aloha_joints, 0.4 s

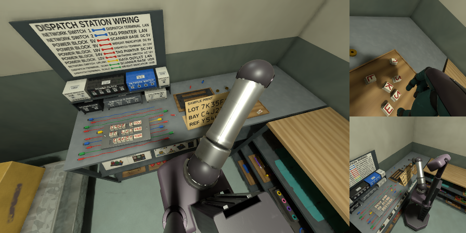R joints 52 50 -6 72 -20 26 39, 428 -568 143, 1 2 -100, 22 -98 -2, 25, tips 15 19 124, 15 74 125, 6 43 74, -10 40 66, -22 39 60. Torso joints 758. Base. Camera 10 128 772, 54 -18 -83, -32 -95 0
[0.904, 0.878, -0.097, 1.252, -0.349, 0.448, 0.685, 0.26, 0.015, 0.019, 0.124, 0.015, 0.074, 0.125, 0.006, 0.043, 0.074, -0.010, 0.040, 0.066, -0.022, 0.039, 0.060, 0.758, 0.000, 0.000, 0.000]

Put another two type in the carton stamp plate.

[0.834, 1.151, -0.270, 1.027, -0.318, 0.477, 0.934, 0.26, 0.015, 0.019, 0.124, 0.015, 0.074, 0.125, 0.006, 0.044, 0.074, -0.010, 0.040, 0.066, -0.021, 0.039, 0.059, 0.758, 0.000, 0.000, 0.000]
